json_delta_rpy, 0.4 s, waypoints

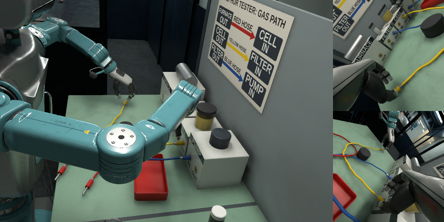R 593 -71 116, 16 -1 -99, 8 100 0, 30, tips 15 24 124, 21 69 125, 4 69 125. L 453 304 49, 10 13 -99, -95 31 -5, 29, tips 15 -25 124, 21 -68 126, 4 -69 125. Base. Camera 325 -806 656, 25 82 -51, 97 -22 11

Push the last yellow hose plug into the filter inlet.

{"right": {"position": {"x": 0.5, "y": -0.7, "z": 0.1}, "grip": 0.32, "thumb": {"thumb_x": 0.0, "thumb_y": -0.3, "thumb_z": 0.5}, "index": {"index_x": -0.2, "index_y": 0.6, "index_z": 0.1}, "middle": {"middle_x": 0.0, "middle_y": 0.7, "middle_z": 0.3}}, "left": {"position": {"x": 0.1, "y": -0.5, "z": -1.8}, "rotation": {"roll": 0.2, "pitch": -0.1, "yaw": 0.3}, "thumb": {"thumb_x": 0.3, "thumb_y": 0.1, "thumb_z": 0.0}, "index": {"index_x": 0.0, "index_y": 0.1, "index_z": 0.0}, "middle": {"middle_x": 0.0, "middle_y": -0.5, "middle_z": -0.1}}}
